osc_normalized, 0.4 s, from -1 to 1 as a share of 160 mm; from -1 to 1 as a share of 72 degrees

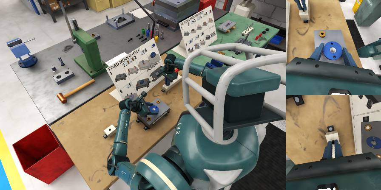R 504 -350 51, 1 -1 -100, 100 -1 1, 9. L 406 -116 75, -26 -73 -63, -94 33 0, 59. Base. Camera -10 322 948, 48 -41 -77, -68 -73 -3

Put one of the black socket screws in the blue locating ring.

[-0.003, 0.001, 0.133, 0.000, 0.000, 0.000, 0.90, 0.000, 0.000, 0.000, 0.000, 0.000, 0.000, 0.08, 0.000, 0.000, 0.000]
